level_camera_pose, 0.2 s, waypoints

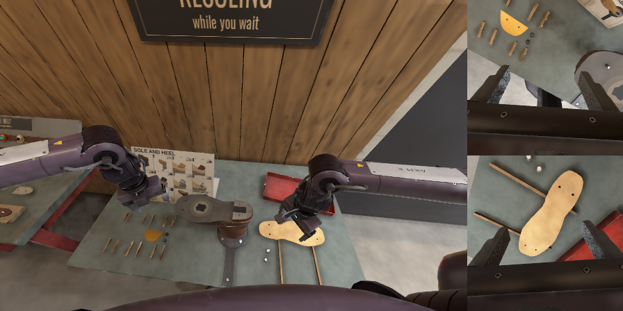R 206 572 196, 0 100 0, -48 0 88, 95. L -279 515 243, 0 100 0, 92 0 38, 90. Base. Camera 801, 0 74 68, 100 0 0
R552643299500600500452500588095 L430629311500600500592500538090 B500500500

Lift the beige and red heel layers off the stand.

R557635307501600500483500599095 L442624312500600500598500521090
